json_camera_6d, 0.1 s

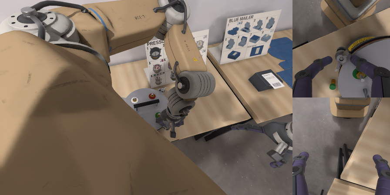R 369 162 433, 0 50 87, -57 -71 41, 126, tips 0 -74 146, 0 74 147. L 102 124 579, 1 50 87, -100 -7 5, 35, tips 0 26 146, 0 -26 146. Base. Head 55 60. Camera 735, 0 -50 -87
{"right": {"position": [0.369, 0.162, 0.433], "rotation": [-0.819, 0.498, -0.286, -0.574, -0.708, 0.411], "gripper": 0.126, "thumb": [0.000, -0.074, 0.146], "index": [0.000, 0.074, 0.147]}, "left": {"position": [0.102, 0.124, 0.579], "rotation": [-0.090, 0.863, -0.497, -0.996, -0.075, 0.050], "gripper": 0.035, "thumb": [0.000, 0.026, 0.146], "index": [0.000, -0.026, 0.146]}, "base": [0.000, 0.000, 0.000], "head": [0.959, 1.046]}

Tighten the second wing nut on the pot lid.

{"right": {"position": [0.369, 0.162, 0.433], "rotation": [-0.819, 0.499, -0.285, -0.574, -0.708, 0.412], "gripper": 0.126, "thumb": [0.000, -0.074, 0.146], "index": [0.000, 0.074, 0.147]}, "left": {"position": [0.102, 0.125, 0.580], "rotation": [-0.091, 0.863, -0.497, -0.996, -0.075, 0.051], "gripper": 0.036, "thumb": [0.000, 0.026, 0.146], "index": [0.000, -0.026, 0.147]}, "base": [0.000, 0.000, 0.000], "head": [0.959, 1.046]}
